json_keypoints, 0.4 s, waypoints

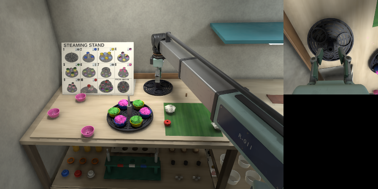R 622 -734 878, 0 0 -100, -17 98 0, 46. Base. Camera 272 268 1456, 35 -76 -55, -91 -40 -3
{"arm": {"points": [622.3, -734.3, 998.3, 627.7, -766.9, 878.2, 616.2, -701.6, 878.3]}, "base": [0.0, 0.0, 0.000]}

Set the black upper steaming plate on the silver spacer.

{"arm": {"points": [623.3, -734.5, 964.6, 628.7, -766.8, 844.6, 617.3, -702.1, 844.7]}, "base": [0.0, 0.1, 0.000]}
